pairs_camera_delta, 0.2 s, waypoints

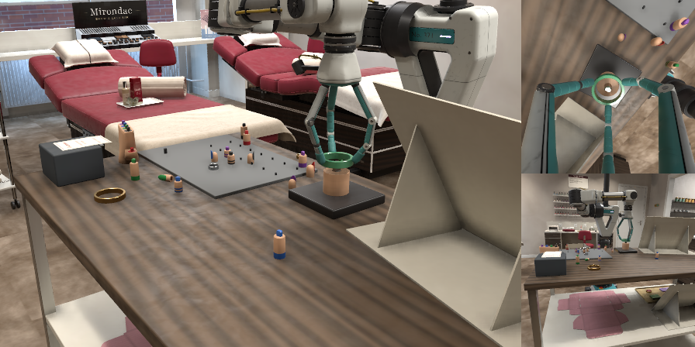R 150 -36 1091, 2 94 33, 82 -21 54, 62, tips 0 -37 199, 32 19 199, -32 19 199. Base. Camera 1285, -2 -94 -33

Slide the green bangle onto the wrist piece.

position x=+1 y=+8 z=+3 rotation rx=-0.1 ry=+0.0 rz=-0.1 grip=-15 thumb thumb_x=+0 thumb_y=+11 thumb_z=-2 index index_x=-15 index_y=-8 index_z=-3 middle middle_x=+15 middle_y=-8 middle_z=-3 | base forward=+0 left=+0 turn_left=+0.0
